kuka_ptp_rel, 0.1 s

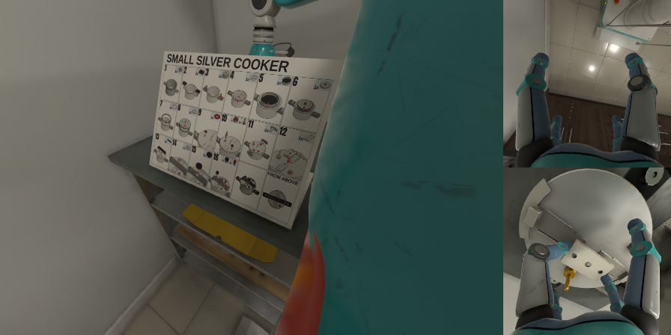R joints 31 91 -40 84 97 -77 -86, 393 -602 153, 2 3 -100, 5 100 4, 64, tips 0 -38 123, 76 0 122, 0 39 123, -85 0 118. L joints 61 81 -70 139 -98 79 -48, 301 298 151, 0 0 -100, -50 -87 0, 126, tips 0 73 123, 73 0 123, 0 -73 123, -73 0 123. Torso joints 508. Base. Head -60 38. Camera 119 -75 294, 39 -68 -62, -87 -50 0

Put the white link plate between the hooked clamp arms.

R: PTP_REL {A1 -0.17, A2 -0.03, A3 -0.03, A4 0.06, A5 -0.04, A6 0.21, A7 0.02}
R: GRIP(49.0)
